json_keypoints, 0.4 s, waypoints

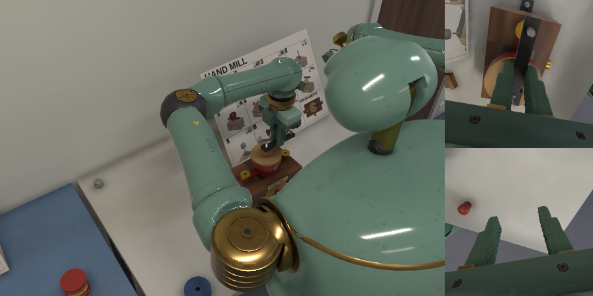R 450 -300 994, 0 0 -100, 68 -73 0, 46. L 455 -69 964, 0 0 -100, -99 -14 -1, 14. Base. Camera -238 424 1731, 66 -31 -69, -45 -89 -2
{"right": {"points": [449.9, -300.6, 1113.6, 427.7, -276.0, 993.6, 472.6, -324.4, 993.5]}, "left": {"points": [454.1, -69.5, 1083.8, 437.8, -71.8, 963.7, 471.6, -66.9, 963.9]}, "base": [0.0, 0.0, 0.000]}

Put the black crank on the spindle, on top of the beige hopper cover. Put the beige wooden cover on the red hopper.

{"right": {"points": [450.5, -301.0, 1113.1, 428.2, -276.4, 993.1, 473.2, -324.8, 993.1]}, "left": {"points": [455.0, -69.8, 1081.2, 431.1, -73.2, 961.2, 479.7, -66.2, 961.3]}, "base": [0.0, 0.1, 0.000]}
